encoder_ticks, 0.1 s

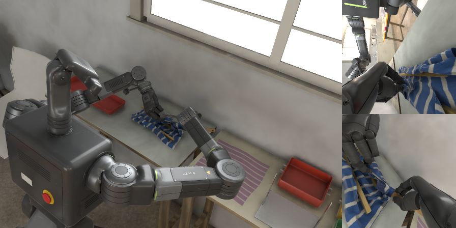R joints 89 45 -85 106 48 -55 47, 592 -129 831, 17 4 -98, 90 39 18, 0, tips 22 43 124, 26 57 127, 6 54 126, -10 43 56, -22 42 51. L joints 70 16 -44 69 99 -90 -123, 563 -2 835, 33 -58 -74, 87 49 0, 0, tips 14 -40 125, 24 -48 125, 7 -52 129, -10 -43 56, -22 -41 51. Torso joints 180. Base. Camera -319 -608 1757, 65 41 -64, 58 -81 7
3066,2565,1084,3253,2599,1421,2586,0,22,43,124,26,57,127,6,54,126,-10,43,56,-22,42,51,2847,2235,1546,2833,3178,1026,654,0,14,-40,125,24,-48,125,7,-52,129,-10,-43,56,-22,-41,51,180,0,0,2048

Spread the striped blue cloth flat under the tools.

3066,2576,1084,3246,2600,1420,2579,0,21,79,102,18,33,115,5,34,114,-10,43,57,-21,41,51,2841,2249,1551,2846,3180,1021,659,0,21,-83,99,16,-28,115,3,-27,111,-10,-42,56,-21,-41,52,180,0,0,2048
